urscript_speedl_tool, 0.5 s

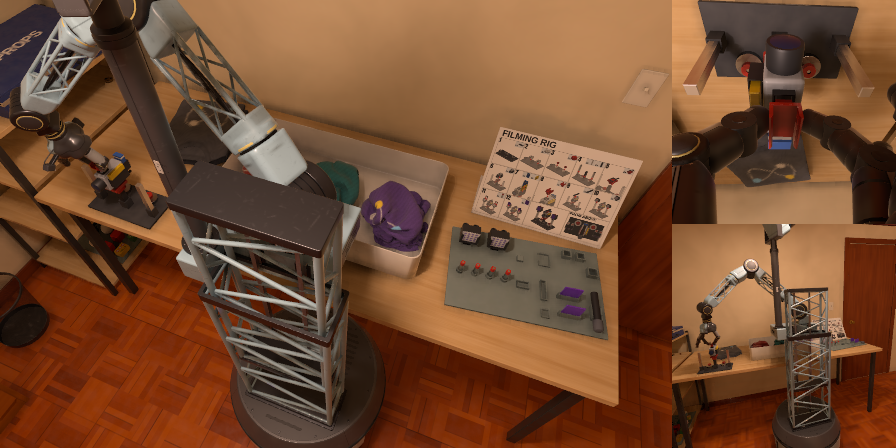R -731 943 957, 7 95 29, -92 -5 38, 20, tips 0 -22 175, 30 94 176, 0 21 177, -30 95 176. Base. Camera 1181, 0 79 61, 100 0 0

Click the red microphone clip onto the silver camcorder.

speedl(in_tool([0.005, -0.001, 0.012, 0.00, 0.00, 0.00]), a=5)
rq_move(246)
set_thumb([0.000, 0.000, 0.000])
set_index([0.000, 0.000, 0.000])
set_middle([0.000, 0.000, 0.000])
set_ring([0.000, 0.000, 0.000])
set_base([0.000, 0.000, 0.000])
